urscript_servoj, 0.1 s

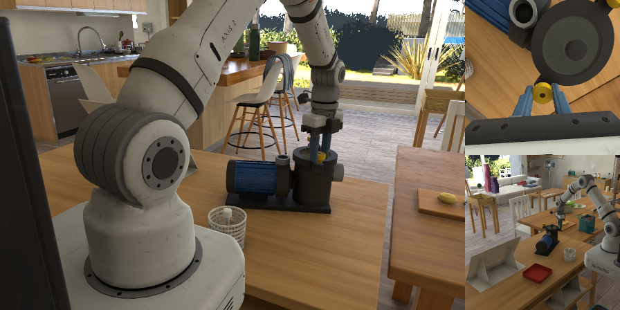R joints 11 42 92 0 46 -72, 639 -111 192, 0 0 -100, 87 -48 0, 31. Torso joints 585. Base. Camera -240 -296 528, 83 43 -36, 46 -89 1
servoj([0.1895, 0.7366, 1.6038, 0.0010, 0.8007, -1.2549])
rq_move(183)
set_torso([0.585])
set_base([0.000, 0.000, 0.0000])

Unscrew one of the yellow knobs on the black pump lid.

servoj([0.1907, 0.7362, 1.6055, 0.0006, 0.7996, -1.7532])
rq_move(255)
